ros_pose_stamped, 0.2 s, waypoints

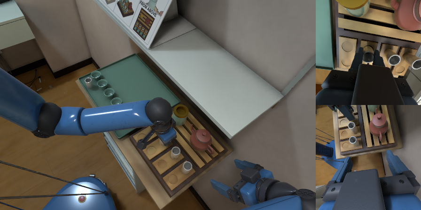R 619 -188 164, -10 64 -76, 99 16 0, 94. L 525 30 84, 17 3 -98, 15 -99 0, 30. Base. Camera 326 -234 778, 29 48 -83, 89 -45 5
right_pose: {position: {x: 0.6192, y: -0.1876, z: 0.1642}, orientation: {x: -0.609, y: -0.714, z: -0.225, w: 0.261}}
right_gripper: {position: 0.0940}
left_pose: {position: {x: 0.5253, y: 0.0296, z: 0.0841}, orientation: {x: -0.993, y: -0.075, z: -0.088, w: 0.008}}
left_gripper: {position: 0.0303}
base: {forward: 0.0000, left: 0.0000, turn_left: 0.000}

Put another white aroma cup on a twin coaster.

right_pose: {position: {x: 0.6191, y: -0.1876, z: 0.1643}, orientation: {x: -0.609, y: -0.714, z: -0.225, w: 0.261}}
left_pose: {position: {x: 0.5253, y: 0.0296, z: 0.0840}, orientation: {x: -0.993, y: -0.076, z: -0.088, w: 0.008}}
left_gripper: {position: 0.0414}
base: {forward: -0.0002, left: 0.0000, turn_left: 0.001}
